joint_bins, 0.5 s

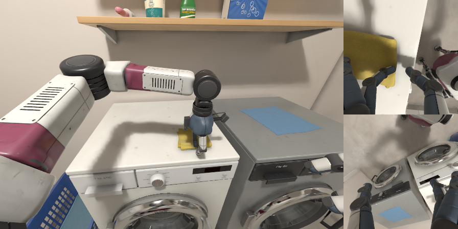R joints 160 39 87 114 121 92 146, 519 -120 1051, 16 6 -98, -35 94 0, 126, tips 0 -76 145, 23 103 129, 0 74 147, -23 103 129. L joints 142 43 73 104 -76 -86 103, 628 212 878, 2 2 -100, -70 -72 -3, 21, tips 0 20 145, 23 -103 129, 0 -18 147, -23 -103 129. Torso joints 58. Camera 290 57 1210, 68 55 -48, 63 -78 0

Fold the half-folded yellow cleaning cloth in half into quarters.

126 128 127 128 127 127 128 255 128 128 128 128 128 128 128 128 128 128 128 128 135 126 128 104 140 118 166 148 128 149 128 128 128 128 128 107 128 128 128 128 129
